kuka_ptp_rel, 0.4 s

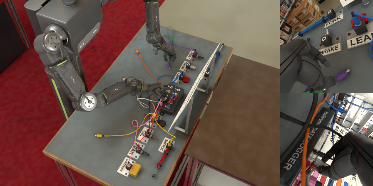R joints 34 15 -84 83 -42 -42 16, 515 60 61, 90 -18 -41, 19 98 0, 1, tips 11 29 104, 13 50 105, 5 37 56, -8 35 50, -18 34 45. L joints 65 66 -114 112 12 -60 113, 423 338 51, 0 0 -100, -89 -47 0, 13, tips 13 -22 105, 13 -57 105, 5 -37 62, -9 -34 55, -17 -33 50. Torso joints 791. Base. Camera 900 -897 1381, -31 55 -78, 89 46 -3

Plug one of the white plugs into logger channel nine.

R: PTP_REL {A1 -0.49, A2 0.33, A3 -0.13, A4 1.32, A5 0.03, A6 -0.91, A7 -0.59}
R: GRIP(0.0)
L: GRIP(12.7)
